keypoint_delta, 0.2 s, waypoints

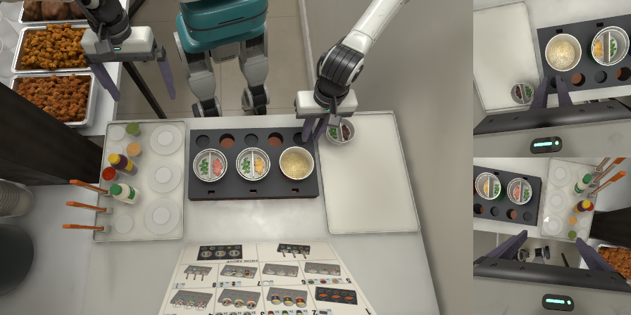R -239 569 342, 1 98 -20, -100 0 -3, 128. L 193 685 273, 0 99 -16, -100 0 -3, 20. Camera 807, -2 96 30, 100 2 0

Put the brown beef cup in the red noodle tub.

R500500500500500499500500501 L544505518501500504501500504
